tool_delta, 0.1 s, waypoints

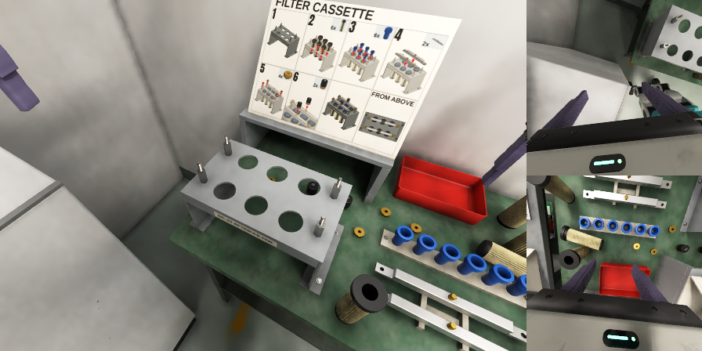R 508 378 294, 0 100 -1, -86 0 51, 84. L -370 164 273, 0 100 0, 100 0 -5, 128. Base. Head 3 49. Camera 592, 0 76 65, 100 0 0

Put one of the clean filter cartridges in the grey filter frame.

R498458481499507518500 L501501500 B500500500 E501500
